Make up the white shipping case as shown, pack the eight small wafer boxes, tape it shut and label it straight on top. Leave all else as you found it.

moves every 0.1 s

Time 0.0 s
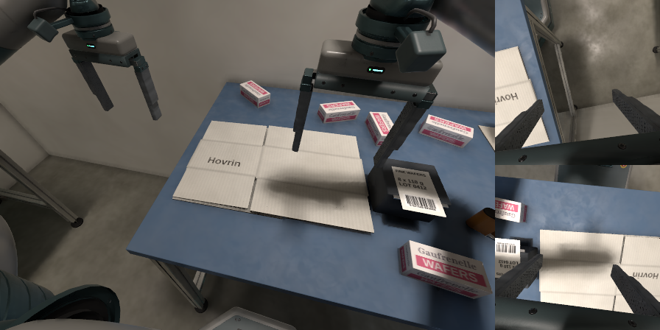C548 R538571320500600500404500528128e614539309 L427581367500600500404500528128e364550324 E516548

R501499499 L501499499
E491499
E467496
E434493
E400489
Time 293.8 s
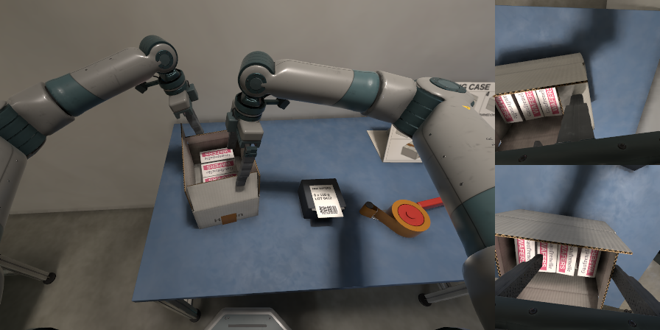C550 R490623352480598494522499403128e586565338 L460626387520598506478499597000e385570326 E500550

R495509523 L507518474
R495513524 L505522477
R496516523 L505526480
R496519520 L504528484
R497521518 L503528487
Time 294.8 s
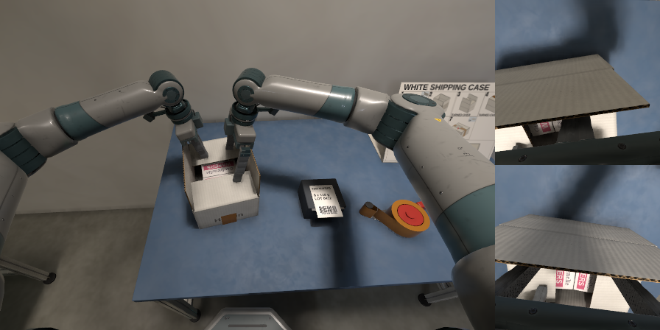C550 R487638366480598494522499402128e580574339 L462642377520598505478499598000e381579322 E500550

R501514500
R501510500
hold
hold
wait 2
Re500498500 L501499498
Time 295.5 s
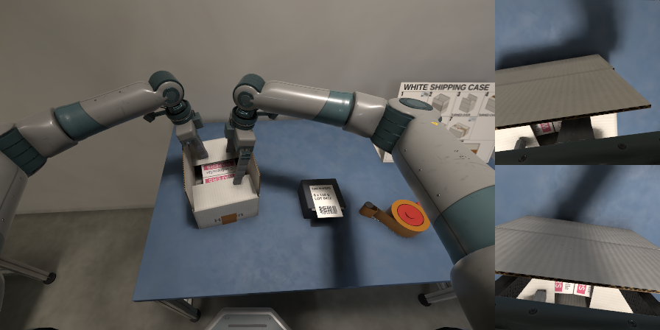C550 R487642366480598494522499402128e579576338 L462642377520598505478499598000e381579322 E500550

Re500497499 L501495498e503495501
R501501500e500495499 L501490498e503490501
Re499494498 L501485499e502485501
Re499493497 L501481500e502482502
R501503500e498492497 L501477500e502478501
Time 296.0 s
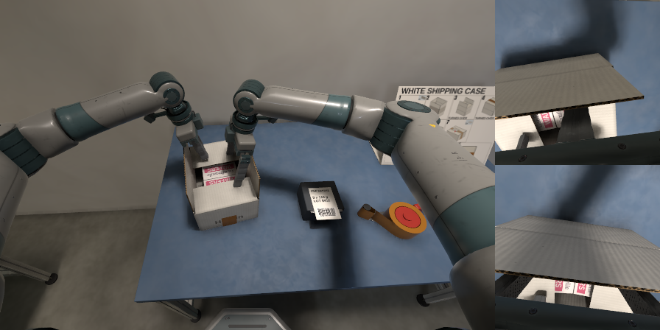C550 R487645366479598495522499402128e579577338 L462643377520598504478500598000e381578322 E500550

Re498492496 L500475500e502476501
Re497491496 L500474500e502475501
Re497491496 L500474500e502475501
R501502500e497491496 L500475499e502476501
Re497491496 L501476499e502478501
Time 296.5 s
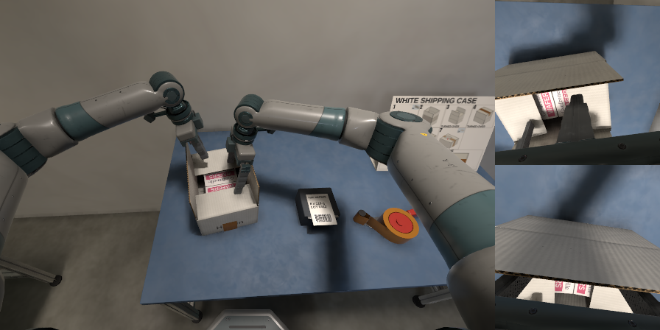C550 R487656366479598495522499402128e579583337 L462642377520598504478500598000e381579322 E500550

Re497492496 L501479499e502481501
Re497494497 L501483499e502484501
R501501499 L501487499
Re498498499 Le502493501
hold
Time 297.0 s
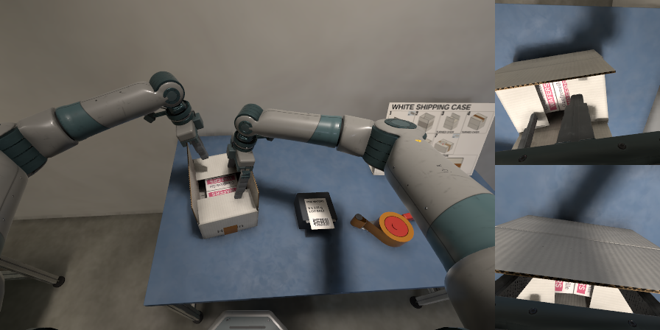C550 R487663366479598495522500402128e578587336 L462642377520598504478500598000e381579322 E500550

hold
hold
hold
L500481500499498499514
L500466499498496498516
L498464498494492496500
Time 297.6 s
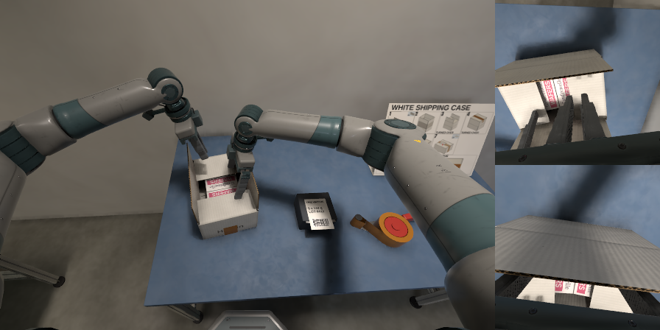C550 R487663366479598495522500402128e578587335 L462638377521598504476501597016e381577322 E500550

L497477495491487493504
L494489494488484491500
L492494492488483491504
L489495491487483491500
L486495489487483490503
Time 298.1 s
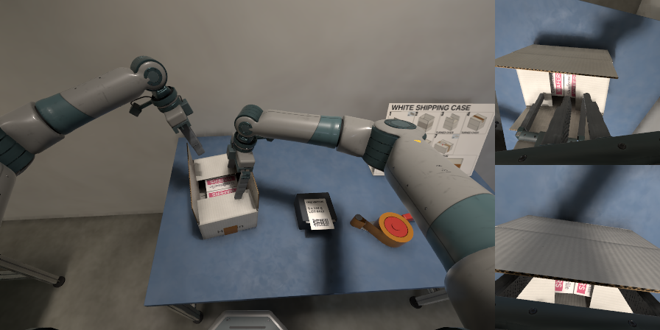C550 R487663366479598495522500402128e578587335 L460632375532595495458519589024e377577319 E500550

L484496488487482490500
L484496488487482490504
L484496488487483490500
L485496489487483490503
L487497489487483491500
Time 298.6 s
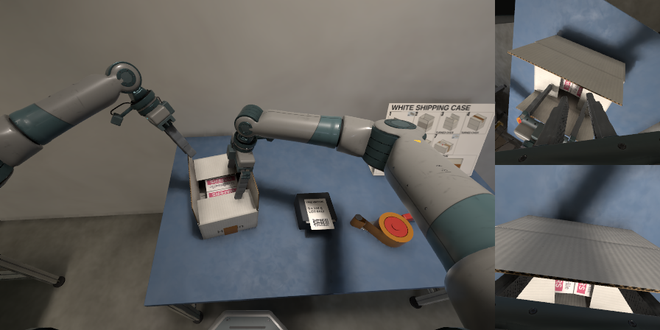C550 R487663366480598495522500402128e578587335 L453631370547587488442541570034e369580311 E500550

L489497490486483491503
L491498491485483492500
L492498492484484492500
L492499492484484493500e493504490
L492500492484484493505
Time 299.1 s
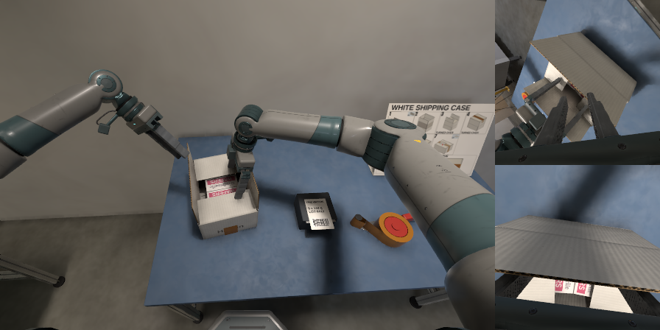C550 R487663366480598495522500402128e578587335 L448630367561578483434561544037e363583305 E500550

L493500493484484493500
L494502493484485493500
L494502494484485492500
L495502493484485492505
L495502493483484493500
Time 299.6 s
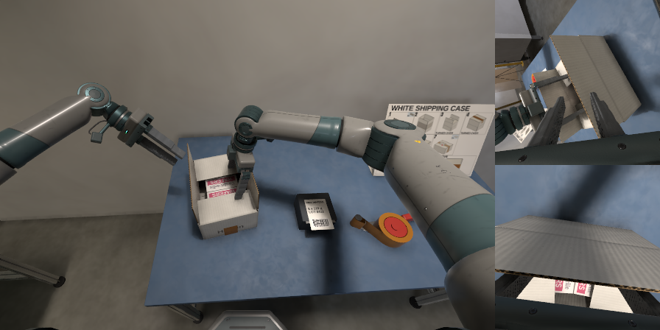C550 R487664366480598495522500402128e578587335 L445632364573566482435575513047e360586299 E500550

L495502493483484493500
L496501494483485493500
L497502494483485493504
L498502494482486493500
L498503494482486493500e496506491
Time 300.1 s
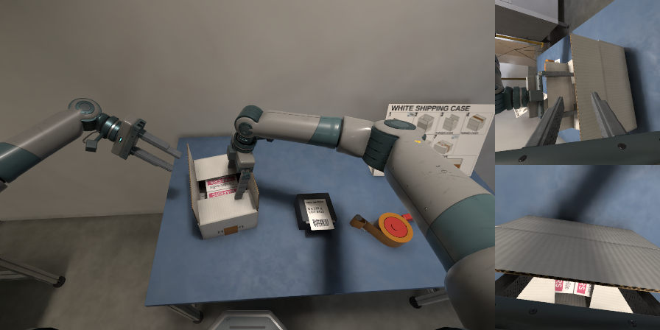C550 R487664366480598495522500402128e578587335 L443633362583554484444580480051e357589293 E500550

L498503495482487492500
L498504495482487493503
L499504495482487493500
L499504495482487493500
L500504495482487493500
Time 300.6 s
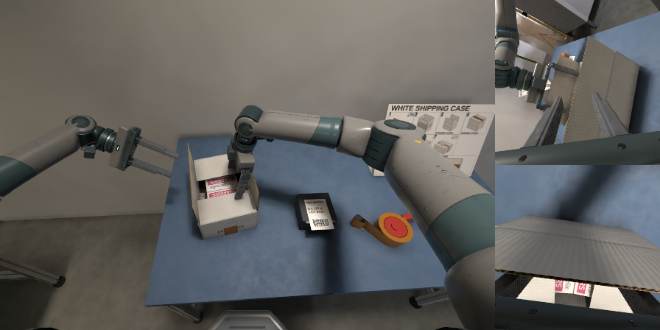C550 R487664366480598495522500402128e578587335 L442635360590541488459576449054e355592289 E500550

L500505496481487492504
L501505497481487492500
L501505497481488492500
L502504497481488493500
L502504498481488492504
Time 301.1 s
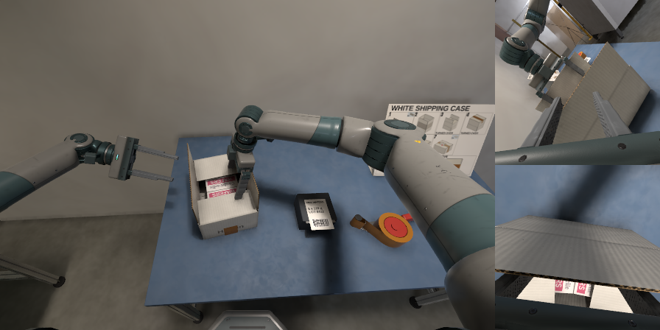C550 R487664366480598495522500402128e578587335 L442637359596528495478562424058e354595283 E500550

L503504499481489492500e501516489
L504504499481489491500e504521488
L505503500481490491500e505523487
L506503499481489491504e506523485
L507503500481489491500e507524485
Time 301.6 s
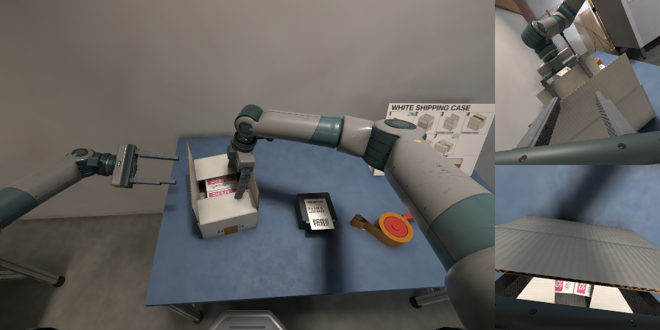C550 R487663366480598495522500402128e578587336 L443638359599516505498540408066e354602278 E500550

L509503500480489491500e507524484
L510503501480489491500e508524484
L510503501481490491504e508523484
L510503501481490491500e509523483
L510503501482490492500
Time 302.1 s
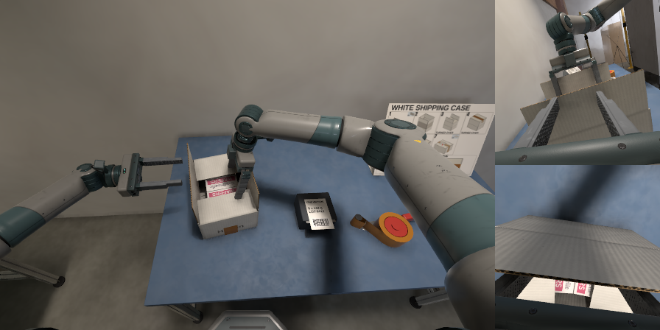C550 R487663366479598495522500402128e578587336 L447640360599507515514514402070e357611270 E500550

L507502500487493494500e507515488
L504500500
hold
hold
hold
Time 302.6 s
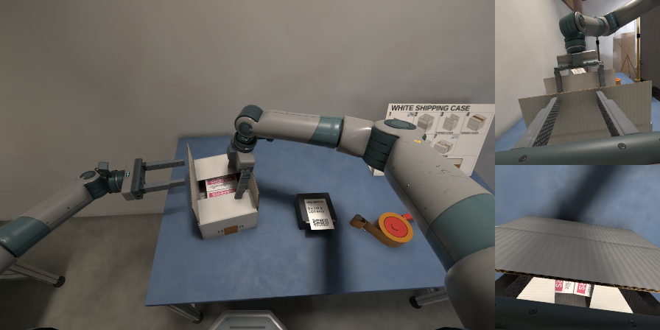C550 R487663366480598495522500402128e578587336 L449641360598503522522499402070e358615267 E500550

hold
hold
hold
L502499500
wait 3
L508498500e506507502
L516497502e511513502
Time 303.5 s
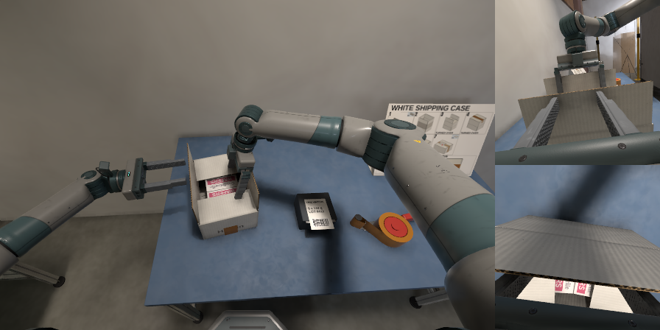C550 R487663366480598495522500402128e578587336 L450641361598503522522499402070e358615267 E500550

L524498504e517519504
L527499506e520521506
L528503506
L529506506
L529511505
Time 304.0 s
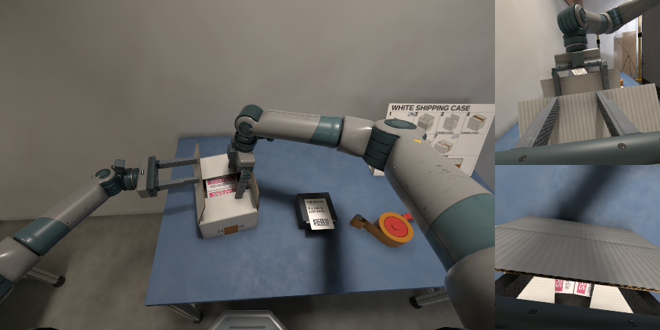C550 R487663366480598495522500402128e578587336 L460642363597504522522499403070e365622269 E500550

R500502499 L529515505
L526518504
L523521503
L520523503
L517526502
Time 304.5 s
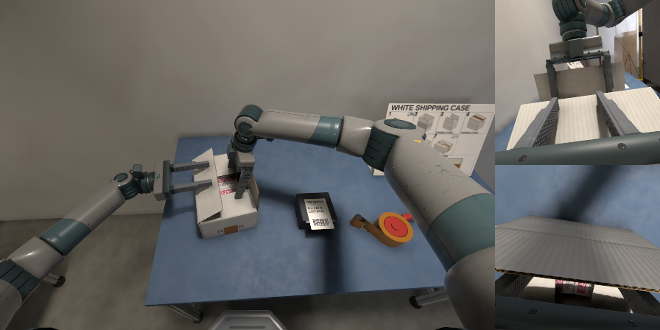C550 R487663366480598495522500402128e578587336 L468649365597503522522500402070e372628272 E500550

L513526501
L508524500
L505519500
L502515499
hold
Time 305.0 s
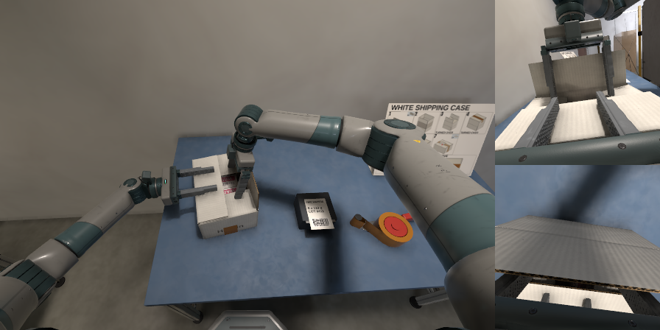C550 R487663366480598495522500402128e578587336 L471657365598503522522500402070e378632273 E500550

L501506499
hold
hold
hold
R501486500 L500503499
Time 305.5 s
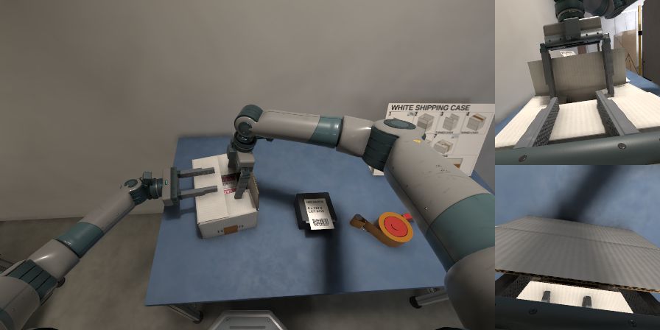C550 R487663366480598495522500402128e578587336 L471658365598503522522500402070e378633273 E500550

R501470500500500500488 L500505499
R501455500501500499500 L500505499
R501451500501500498471
R503450500501499496500
R506452502501500494469
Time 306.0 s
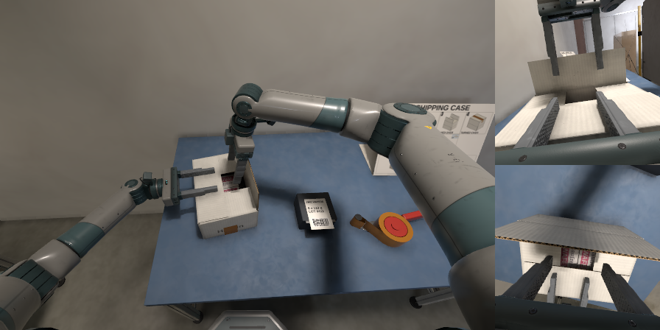C550 R487646367482598496522500402077e578579338 L471658365598502522522500402070e379633273 E500550

R512455504501500493500
R519461506502500492475e498467507
R529471509502500492500
R537483511502500492474
R542497513501500492500
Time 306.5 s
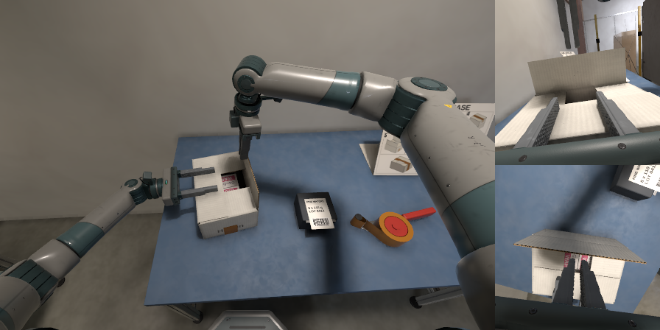C550 R497632370493600499522501402011e580566340 L471658365598502522522500402070e379633273 E500550

R541510513501500492490
R528525509
R514534504
R504528500
R500516499
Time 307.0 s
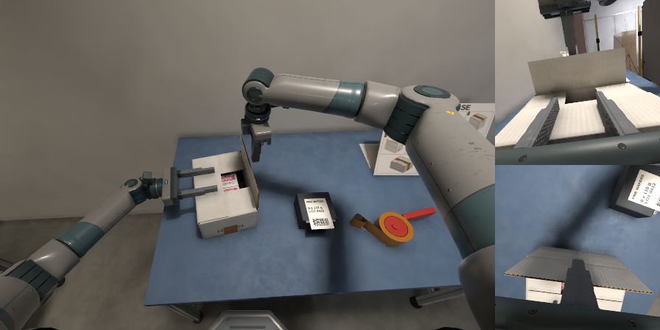C550 R505641373499600500522500402000e583569339 L471658365598502522522500402070e378633273 E500550

hold
hold
hold
R495499498
R489498497
R481499495
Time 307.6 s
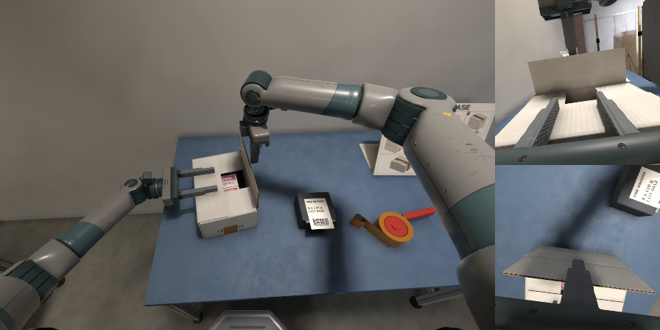C550 R504643373499600500522500402000e582570339 L471658365598502522522500402070e378633273 E500550

R477501494e478499504
R474504493
R473507492
R473512492
R474515493
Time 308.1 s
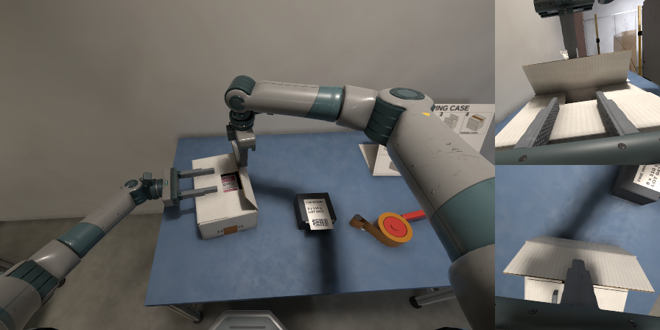C550 R495645371500600500522500402000e573572341 L471659365598502522522500402070e379633273 E500550

R476519494
R480521494
R483525495
R486526496
R490526497
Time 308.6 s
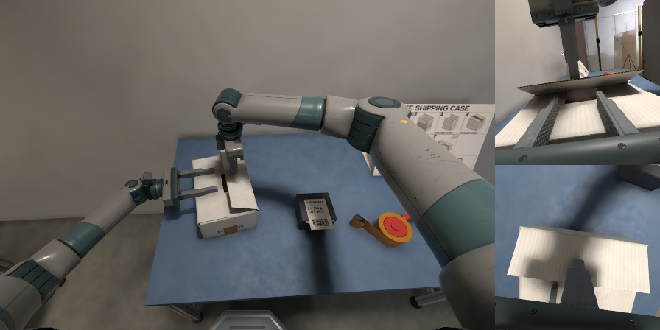C550 R486654369500600500522500402000e566577340 L471659366598502522522500402070e379633273 E500550

R493524498
R496520498
R498516498
R498511498
R499508498
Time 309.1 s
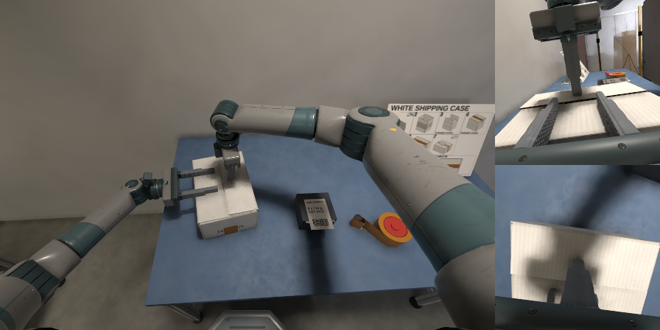C550 R484661369500600500522500402000e563582339 L471659366598502522522500402070e379633273 E500550

hold
hold
hold
L501501499
L504498499
L512497502
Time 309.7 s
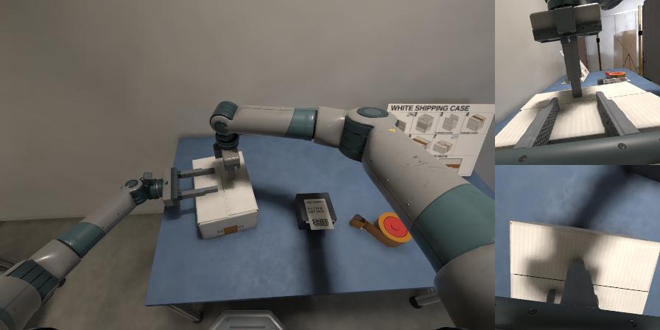C550 R484661369500600500522500402000e563582339 L471658366598503522522500402070e379633273 E500550

L521497505
L527498507
L527500506
L520503504
L512506502
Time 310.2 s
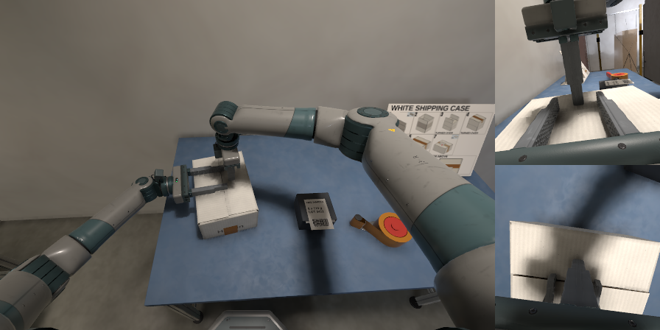C550 R484661369500600500522500402000e563582339 L479658368598503522522500402070e383635276 E500550

L505508501
L502507500500500500500
L501508500
hold
hold
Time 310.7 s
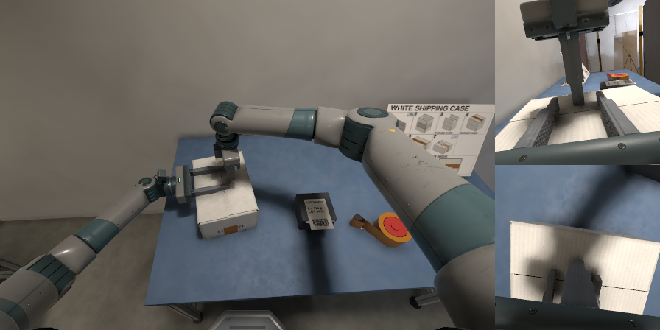C550 R484662369500600500522500402000e563582339 L481659369598502522522500402070e385636277 E500550

hold
R500486498499502500514
R502470498498506500508e503483505
R510463498497512500500 Le498499503
R521468498496518500500
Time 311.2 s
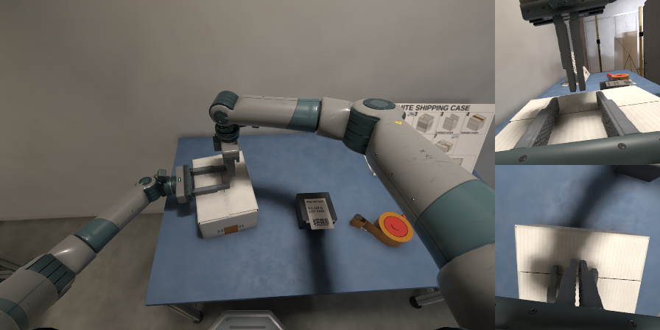C550 R486653368500600498514499401006e565577341 L482658369598501522522500402070e385636278 E500550

R532477496496521499500
R541482495496522499504
R548486494495523499500
R553488494495523499500
R554491494495523499500
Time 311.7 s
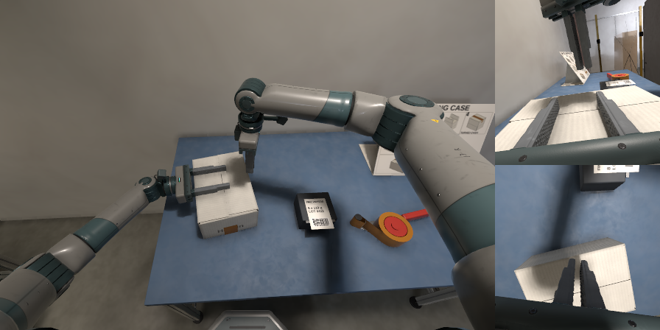C550 R503646366499600493481493402010e580575339 L481658369598502522522500402070e385635278 E500550

R552494494495522499504e544497489
R548496494495522499500
R545498494495522499500
R544499494495523499500
R544500493495523499504
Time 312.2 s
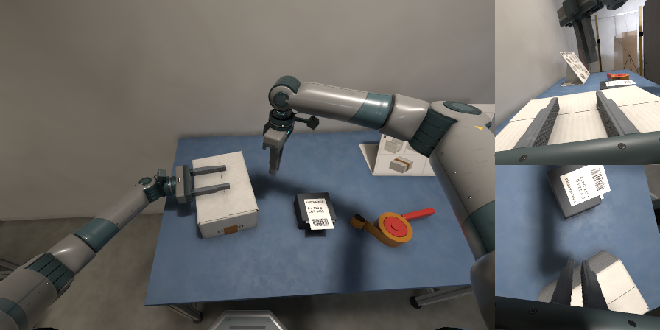C550 R523645364497599487451487414018e598574334 L481658369598502522522500402070e385635278 E500550

R544500494495523499500
R543500494495522499500
R544500493495522498500
R544500492496523498504
R544500492496523498500e535496480
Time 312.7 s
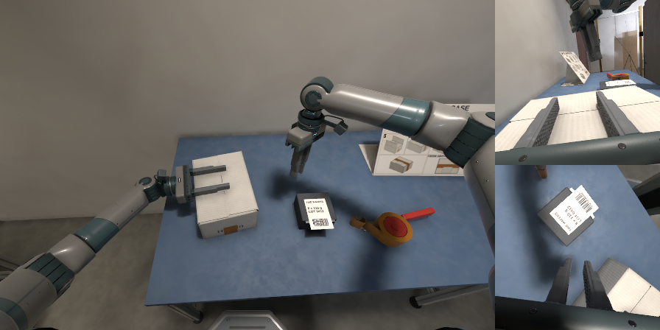C550 R540645361494598482426484435022e613575326 L481658369598502522522500402070e385635278 E500550

R543499493496523499500
R542499494495522499500
R542500493495522499504
R543502492495522499500
R544502492495523499500
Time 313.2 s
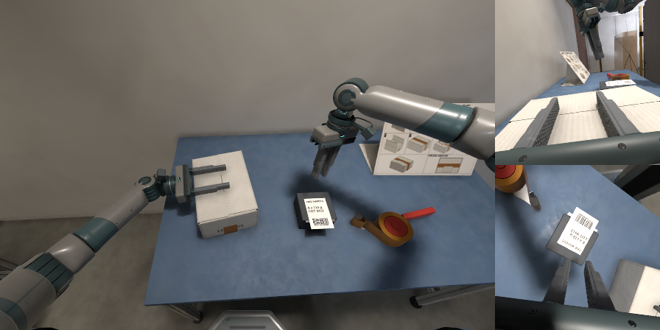C550 R558644358489597478409481464026e627573317 L481658369598502522522500402070e384635278 E500550

R543502493496523499500
R543502493496523499505
R542502492496522499500
R542502491495522499500
R542503492495522499500e523494474
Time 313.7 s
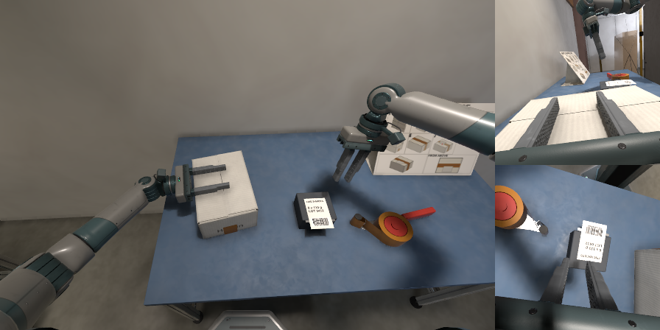C550 R576645355483596477402481496031e638573305 L481658369598502522522500402070e384635278 E500550

R542503492495523499504
R542504493496523499500
R541503493496522499500
R541502492496522499500
R541502492496523498504
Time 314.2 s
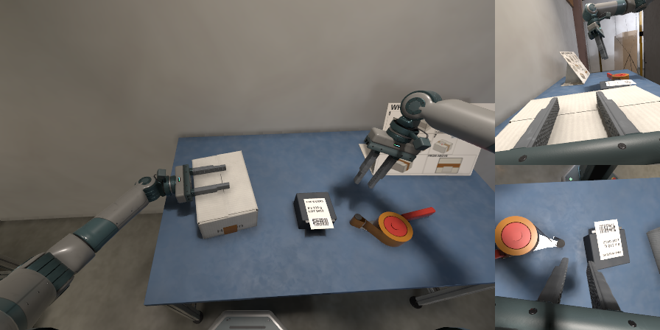C550 R593647352476595478406483529039e647571294 L481658369598502522522500402070e384635278 E500550

R541502492496523498500
R539503492495522499500
R539504493495522499500
R538505493495523499505
R538507494496523499500
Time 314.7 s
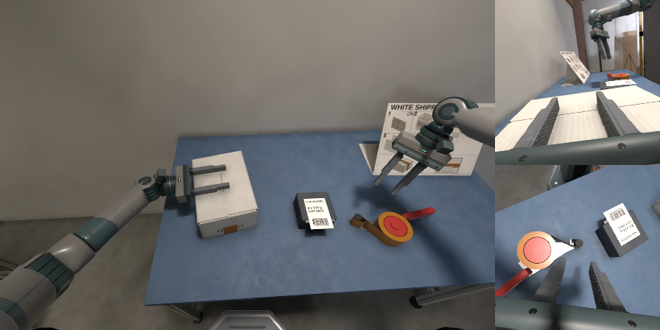C550 R609649349471594480420488559044e653570284 L481658369598502522522500402070e384635278 E500550

R538509493496523499500
R538512492496522498500e508496483
R537514492496522498504
R537517491496522498500
R537520491496523499500
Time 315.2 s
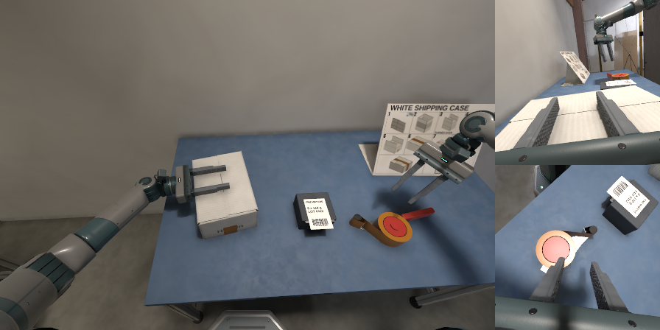C550 R625655346467593485443493582048e657569276 L481659369598502522522500402070e384635278 E500550

R536521491496523499500
R536522491496523499504
R534522491496522499500
R533522491496521498500
R524515493497515498500
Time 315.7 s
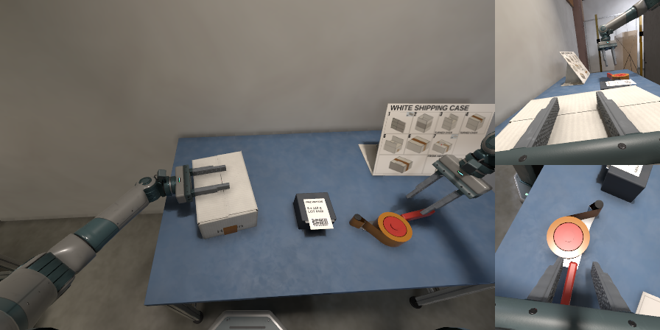C550 R640665343464593490472499596052e658571271 L481659369598502522522500402070e384635278 E500550

hold
R504502499
hold
R499500500500500500500
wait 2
R497521499500500500503
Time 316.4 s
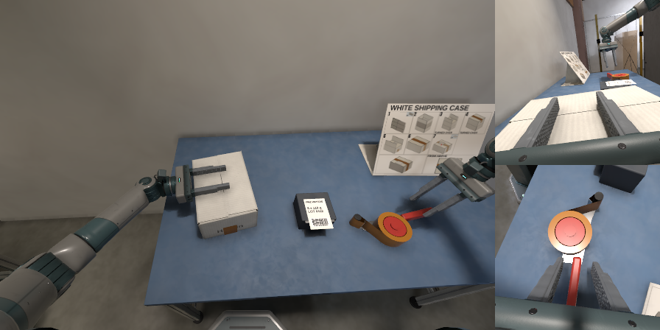C550 R642666342464593491477500597052e659571270 L481659369598502522522500402070e384635278 E500550

R496543498500500500496
R496559498e488526517
R498560500
R500548500
R500535500
